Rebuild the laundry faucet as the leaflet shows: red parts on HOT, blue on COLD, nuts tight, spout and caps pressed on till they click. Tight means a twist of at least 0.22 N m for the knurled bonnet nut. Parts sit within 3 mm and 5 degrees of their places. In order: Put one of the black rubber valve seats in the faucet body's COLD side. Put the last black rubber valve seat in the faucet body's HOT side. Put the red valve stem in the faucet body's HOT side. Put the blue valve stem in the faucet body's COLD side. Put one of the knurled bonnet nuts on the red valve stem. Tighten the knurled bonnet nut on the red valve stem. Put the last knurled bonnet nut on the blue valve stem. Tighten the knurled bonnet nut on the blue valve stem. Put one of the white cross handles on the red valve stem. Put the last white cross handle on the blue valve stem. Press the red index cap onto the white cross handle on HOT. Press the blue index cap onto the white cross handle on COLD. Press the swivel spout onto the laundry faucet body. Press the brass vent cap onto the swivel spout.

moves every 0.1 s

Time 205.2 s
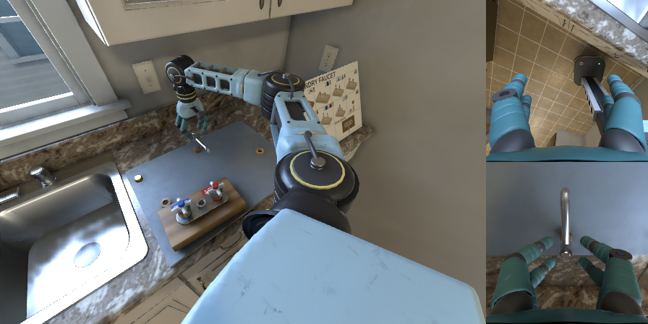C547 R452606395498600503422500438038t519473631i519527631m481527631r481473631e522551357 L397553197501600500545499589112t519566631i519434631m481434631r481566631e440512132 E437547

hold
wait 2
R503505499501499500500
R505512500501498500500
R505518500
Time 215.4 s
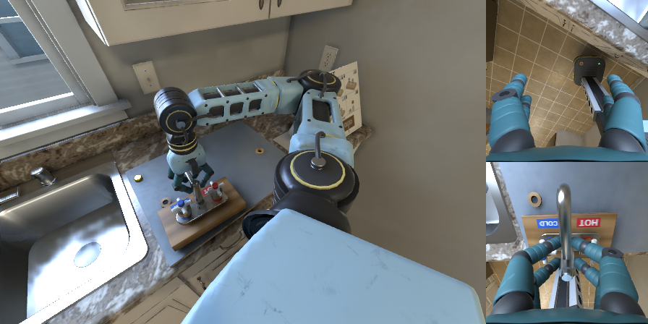C547 R466599329495600501584503555009t519487628i519511628m481517630r481484630e540548355 L397553197501600500545499589112t519566631i519434631m481434631r481566631e439512133 E437547

hold
hold
hold
R501496499
R501494499
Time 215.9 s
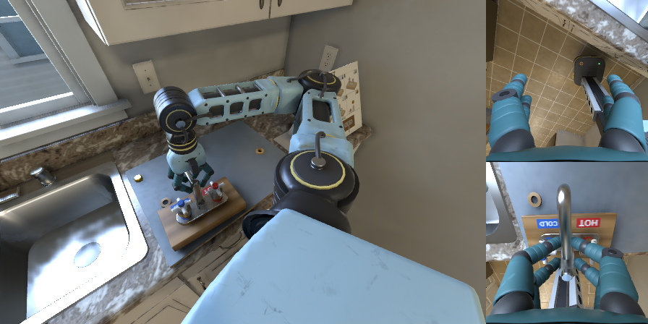C547 R466599329495600501584503555009t519487628i519512628m481517630r481484630e540548355 L397553197501600500545499589112t519566631i519434631m481434631r481566631e439512133 E437547

hold
hold
hold
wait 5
R501500499
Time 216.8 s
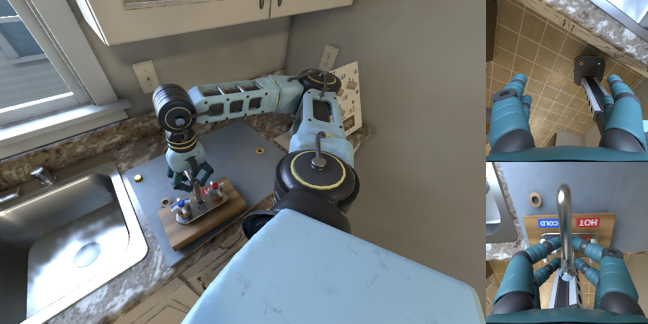C547 R466597329495600501584503555009t519487628i519512628m481517630r481484630e540548355 L397553197501600500545499589112t519566631i519434631m481434631r481566631e440512133 E437547

R501502499
R501504499
R501505499
R501506500
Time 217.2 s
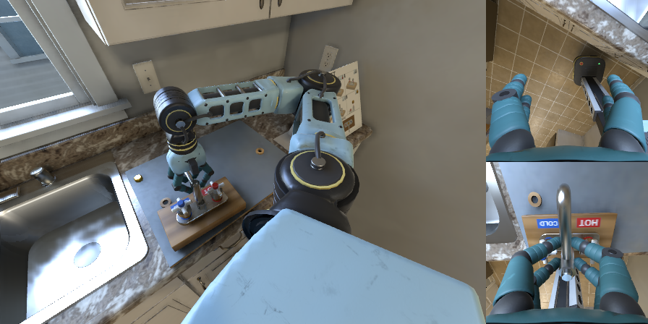C547 R466599329495600501584503555009t519487628i519512628m481517630r481484630e540548355 L397553197501600500545499589112t519566631i519434631m481434631r481566631e440512133 E437547

R501506500
R501499499
hold
hold
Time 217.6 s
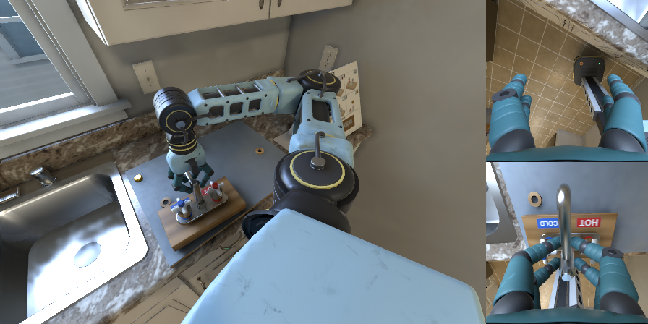C547 R466599329495600501584503555009t519487628i519512628m481517630r481484630e540549355 L397553197501600500545499589112t519566631i519434631m481434631r481566631e439512133 E437547

hold
hold
R501496499
R501493499
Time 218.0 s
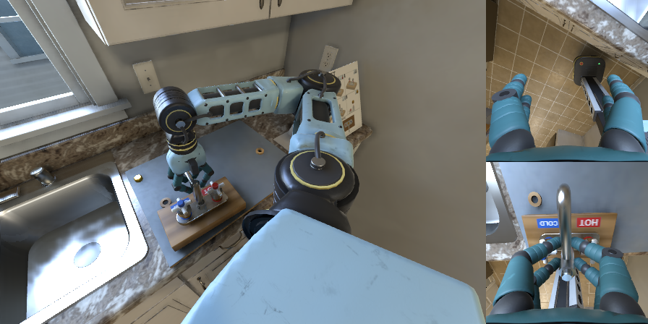C547 R466598329495600501584503555009t519487628i519512628m481517630r481484630e540548355 L397553197501600500545499589112t519566631i519434631m481434631r481566631e439512133 E437547

hold
hold
hold
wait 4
R501500500
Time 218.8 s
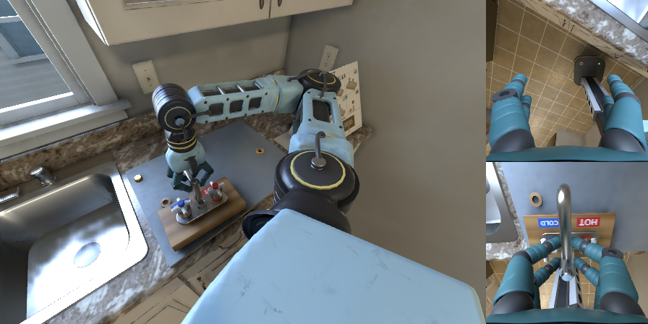C547 R466597329495600501584503555009t519487628i519512628m481517630r481484630e540548355 L397553197501600500545499589112t519566631i519434631m481434631r481566631e440512133 E437547

R501502501
R501503501
R501503501
R501502500
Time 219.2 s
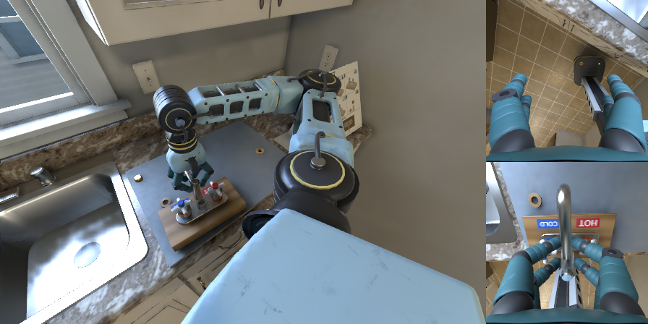C547 R466598329495600501584503555009t519487628i519512628m481517630r481484630e540548355 L397553197501600500545499589112t519566631i519434631m481434631r481566631e440512133 E437547

R500502500
R500502499
R501502499
R501502499
hold
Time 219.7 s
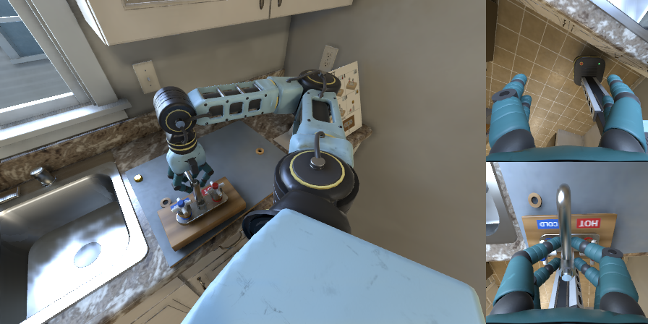C547 R466599329495600501584503555009t519487628i519511628m481517630r481484630e540549355 L397553197501600500545499589112t519566631i519434631m481434631r481566631e439512133 E437547

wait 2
R501500500
hold
R501499499
R502498500
R502499500
R502498500
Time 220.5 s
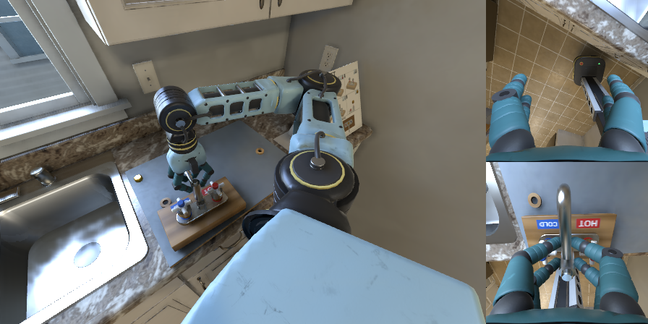C547 R466599330495600501584503555009t519487628i519512628m481517630r481484630e540548355 L397553197501600500545499589112t519566631i519434631m481434631r481566631e440512133 E437547

R502498498
hold
R501499498
R501501499
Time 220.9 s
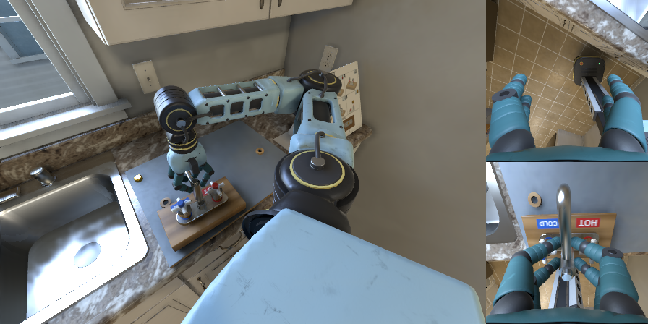C547 R466598329495600501584503555009t519487628i519512628m481517630r481484630e540548355 L397553197501600500545499589112t519566631i519434631m481434631r481566631e440512133 E437547

hold
R501502499
R501502499
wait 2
R501501500
R500500500
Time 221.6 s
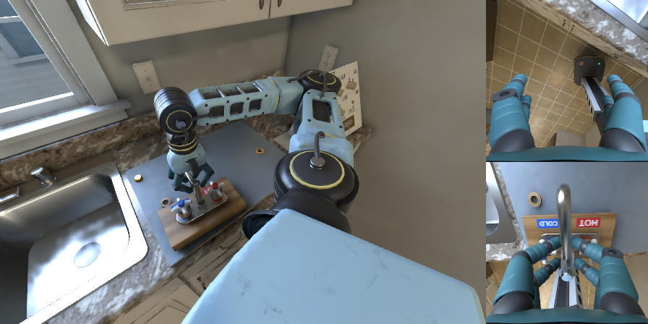C547 R466599329495600501584503555009t519487628i519511628m481517630r481484630e540549355 L397553197501600500545499589112t519566631i519434631m481434631r481566631e439512133 E437547

R499500499
R499499499
R499498500
hold
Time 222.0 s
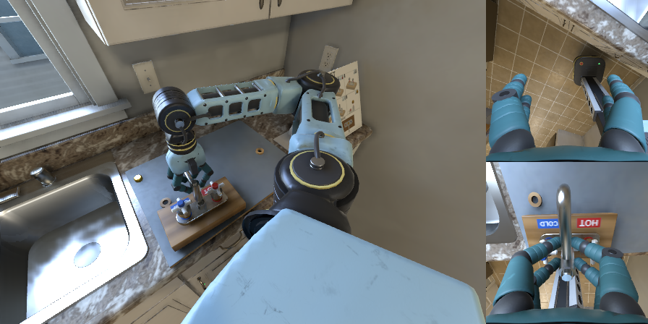C547 R466599329496600501584503555009t519487628i519512628m481517630r481484630e539549355 L397553197501600500545499589112t519566631i519434631m481434631r481566631e439512133 E437547

hold
R500497501
R501498501
R501500500
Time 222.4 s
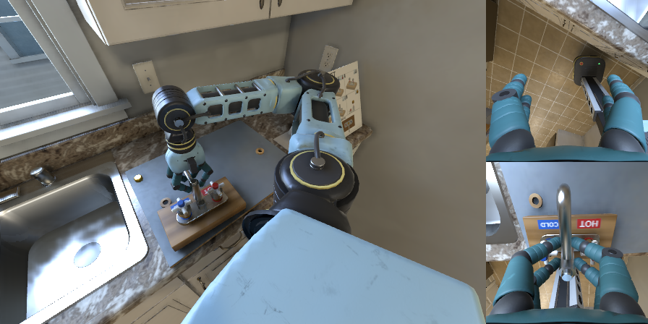C547 R466598329495600501584503555009t519487628i519512628m481517630r481484630e539549355 L397553197501600500545499589112t519566631i519434631m481434631r481566631e440512133 E437547

R501501500
R501502499
R500502499
R501502499
hold
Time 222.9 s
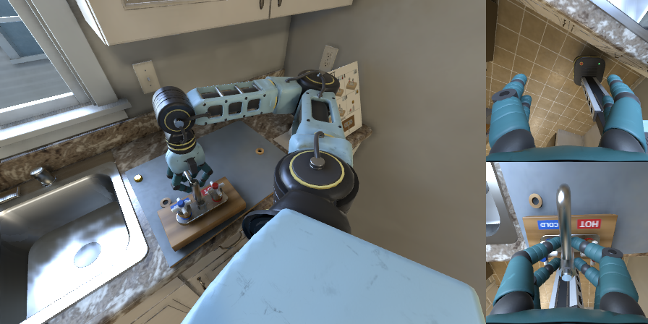C547 R466599330495600501584503555009t519487628i519511628m481517630r481484630e539549355 L397553197501600500545499589112t519566631i519434631m481434631r481566631e439512133 E437547

hold
R502501500
R502500501
R503500501
R503499500
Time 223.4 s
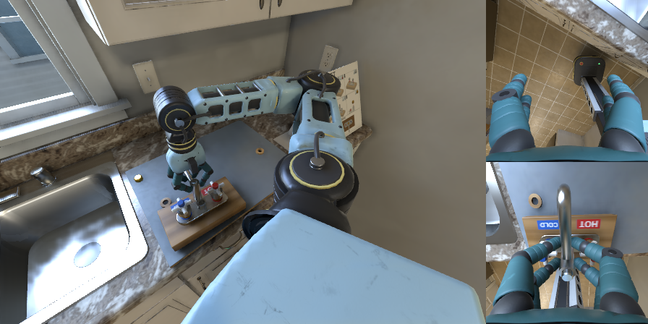C547 R466599330495600501584503555009t519487628i519512628m481517630r481484630e540549355 L397553197501600500545499589112t519566631i519434631m481434631r481566631e440512133 E437547

R504499500
hold
R503498499
hold
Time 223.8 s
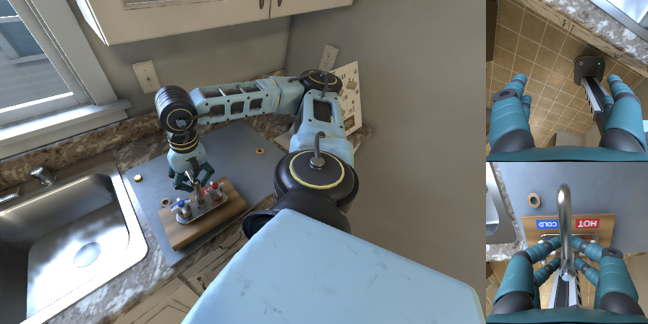C547 R467599330495600501584503555009t519487628i519512628m481517630r481484630e540548355 L397553197501600500545499589112t519566631i519434631m481434631r481566631e439512133 E437547

R502499499
R501501499
R501502499
R501502499
R501502500
